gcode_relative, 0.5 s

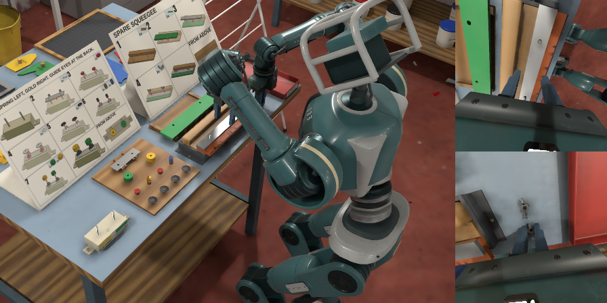R 400 -194 13, 0 0 -100, -2 -100 0, 14. L 410 3 78, 1 0 -100, -100 1 -1, 43. Base. Camera -297 1146 1227, 37 -62 -69, -83 -56 5

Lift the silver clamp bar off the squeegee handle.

T1 G91 G1 X0.1 Y0.2 Z-0.3 A0.0 B-0.1 C0.0 S29.7
